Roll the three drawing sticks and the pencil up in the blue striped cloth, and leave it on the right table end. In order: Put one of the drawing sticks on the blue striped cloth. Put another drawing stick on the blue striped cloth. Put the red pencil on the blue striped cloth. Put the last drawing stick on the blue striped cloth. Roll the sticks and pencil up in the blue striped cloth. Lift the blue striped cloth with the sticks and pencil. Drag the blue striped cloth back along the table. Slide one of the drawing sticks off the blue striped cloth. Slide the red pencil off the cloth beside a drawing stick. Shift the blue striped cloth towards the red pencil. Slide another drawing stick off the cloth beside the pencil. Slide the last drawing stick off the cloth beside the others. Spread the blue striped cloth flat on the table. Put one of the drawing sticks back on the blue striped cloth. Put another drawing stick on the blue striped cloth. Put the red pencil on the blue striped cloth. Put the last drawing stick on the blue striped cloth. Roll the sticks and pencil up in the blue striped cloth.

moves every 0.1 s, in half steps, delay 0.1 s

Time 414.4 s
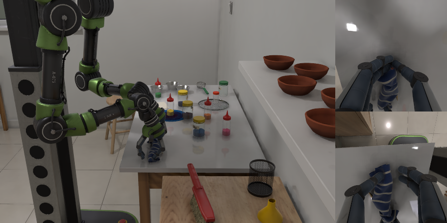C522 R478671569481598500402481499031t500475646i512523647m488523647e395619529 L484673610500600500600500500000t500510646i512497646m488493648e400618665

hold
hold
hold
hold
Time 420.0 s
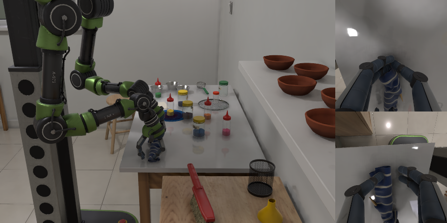C522 R478671569481598500402481499031t500475645i512523647m488523647e395619529 L483673615500600499600500491000t500508645i512498646m488494647e395616666

L497500513502504499500
L498500510502504499500
hold
hold
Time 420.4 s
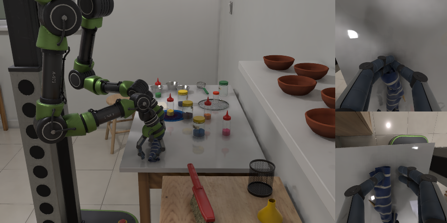C522 R478671569481598500402481499031t500475645i512523647m488523647e395619529 L483673617500600500599500488000t500508645i512498646m488495647e393615666

hold
hold
L500502500
hold
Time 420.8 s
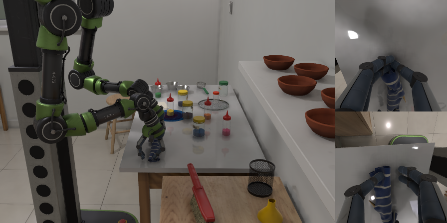C522 R478671569481598500402481499031t500475645i512523647m488523647e395619529 L483673617500600500599500488000t500508645i512498646m488495647e393615666

hold
hold
hold
hold
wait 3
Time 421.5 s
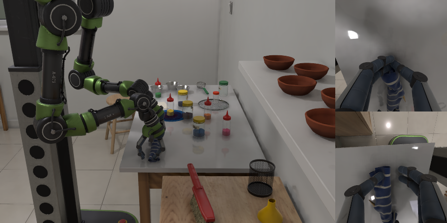C522 R478671569481598500402481499031t500475645i512523647m488523647e395619529 L483673617500600500599500488000t500508645i512498646m488495647e393615666

hold
hold
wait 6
Rt500498501
hold
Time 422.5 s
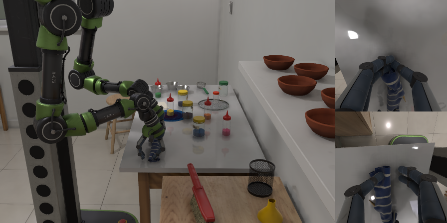C522 R478671569481598500402481499031t500475645i512523647m488523647e395619529 L483673617500600500599500488000t500508645i512498646m488495647e393615666

hold
hold
hold
hold
hold
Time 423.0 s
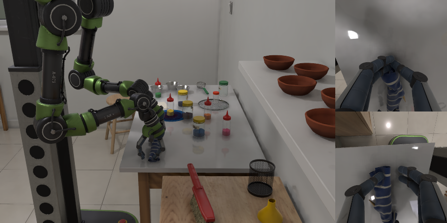C522 R478671569481598500402481499031t500475646i512523647m488523647e395619529 L483673617500600500599500488000t500508645i512498646m488495647e393615666

hold
hold
hold
hold
hold
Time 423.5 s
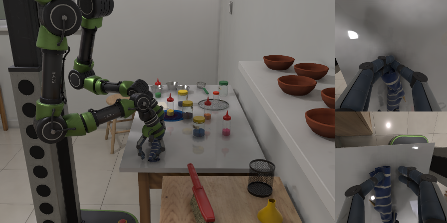C522 R478671569481598500402481499031t500475646i512523647m488523647e395619529 L483673617500600500599500488000t500508645i512498646m488495647e393615666

hold
hold
hold
hold
hold
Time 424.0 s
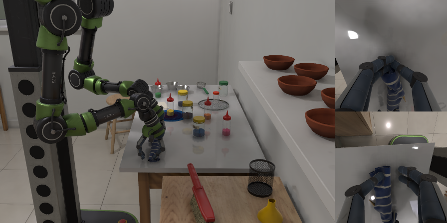C522 R478671569481598500402481499031t500475646i512523647m488523647e395619529 L483673617500600500599500488000t500508645i512498646m488495647e393615666

hold
hold
hold
hold
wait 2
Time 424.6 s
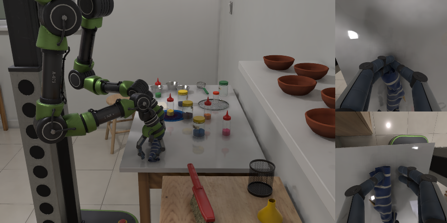C522 R478671569481598500402481499031t500475646i512523647m488523647e395619529 L483673617500600500599500488000t500508645i512498646m488495647e393615666

Rt500497500
hold
hold
hold
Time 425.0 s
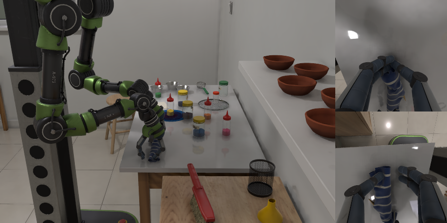C522 R478672569481598500402481499032t500475645i512523647m488523647e395619529 L483673617500600500599500488000t500508645i512498646m488495647e393615666

Rt500498501 L498498501
L500496500
L500496497
L501496494
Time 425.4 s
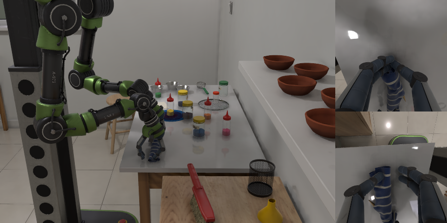C522 R478672569481598500402481499031t500475645i512523647m488523647e395619529 L483672617500600500599500488000t500507645i512498646m488495646e393615666

L501498492
L502498490
L504500489
L505500488
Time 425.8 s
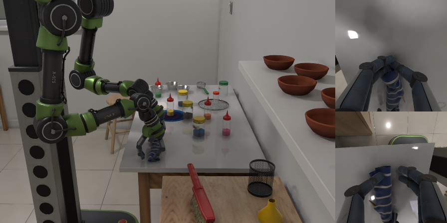C522 R478672569481598500402481499031t500475645i512523647m488523647e395619529 L483672616500600500599500488000t500507645i512498646m488495646e394616666

Rt500498501 L504500486
L504500486
L503500487
L503500487
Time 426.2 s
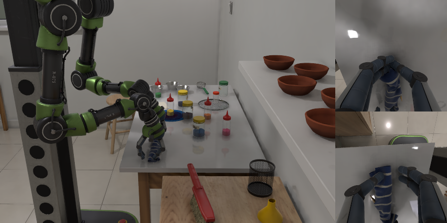C522 R478672569481598500402481499031t500475645i512523647m488523647e395619529 L484672614500600500599500488000t500507645i512498646m488495646e396616665

hold
hold
hold
hold
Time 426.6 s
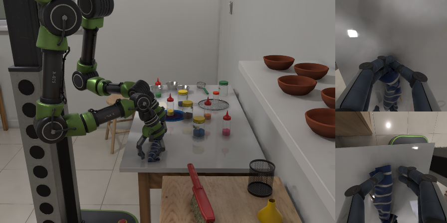C522 R478671569481598500402481499031t500476645i512523647m488523647e395619529 L484672612500600500599500488000t500507645i512498646m488495646e397617665

hold
hold
hold
hold
Rt500497501
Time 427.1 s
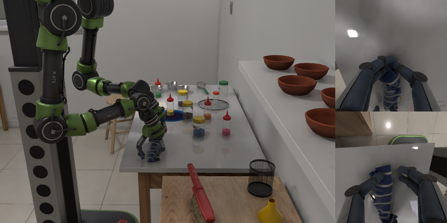C522 R478671569481598500402481499031t500476645i512523647m488523647e395619529 L484672612500600500599500488000t500507645i512498646m488495646e397617665

hold
hold
hold
hold
hold
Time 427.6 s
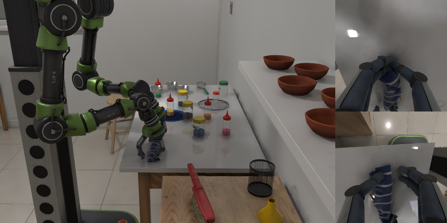C522 R478671569481598500402481499031t500475646i512523647m488523647e395619529 L484672612500600500599500488000t500507645i512498646m488495646e397617665

hold
hold
hold
hold
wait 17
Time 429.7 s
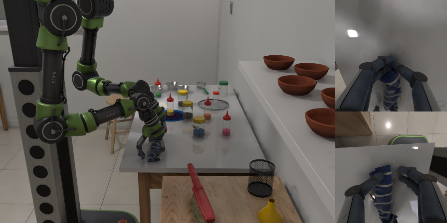C522 R478671569481598500402481499031t500475646i512523647m488523647e395619529 L484672612500600500599500488000t500507645i512498646m488495646e397617665

hold
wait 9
Rt500497500
hold
hold
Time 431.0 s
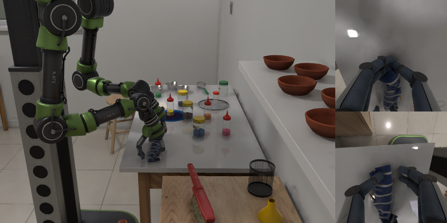C522 R478671569481598500402481499031t500475646i512523647m488523647e395619529 L484672612500600500599500488000t500507645i512498646m488495646e397617665

hold
Rt500498501
hold
hold
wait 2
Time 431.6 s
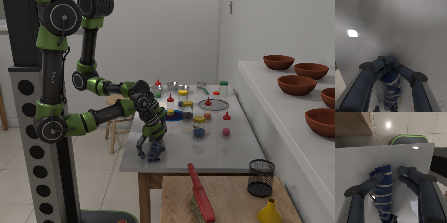C522 R478672569481598500402481499031t500475645i512523647m488523647e395619529 L484672612500600500599500488000t500507645i512498646m488495646e397617665

hold
Rt500498501
hold
hold
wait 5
